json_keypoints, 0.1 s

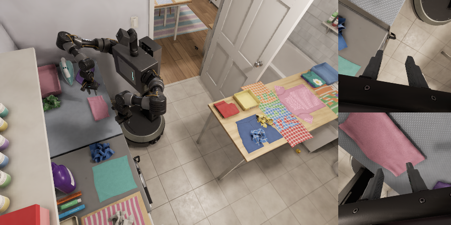R 420 -87 989, 3 1 -100, 65 -76 1, 44. L 407 317 1002, 0 0 -100, -100 4 0, 44. Base. Camera 761 973 2238, -45 -34 -83, -71 70 9
{"right": {"points": [416.8, -88.0, 1108.5, 399.4, -62.9, 988.1, 441.0, -111.8, 989.0]}, "left": {"points": [406.9, 316.8, 1122.2, 374.7, 317.9, 1002.2, 439.0, 315.6, 1002.1]}, "base": [0.0, 0.0, 0.000]}

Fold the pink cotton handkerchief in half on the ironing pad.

{"right": {"points": [414.5, -93.9, 1098.4, 403.0, -65.8, 977.9, 435.8, -120.9, 979.0]}, "left": {"points": [406.9, 316.6, 1122.1, 374.7, 317.8, 1002.2, 439.0, 315.5, 1002.1]}}
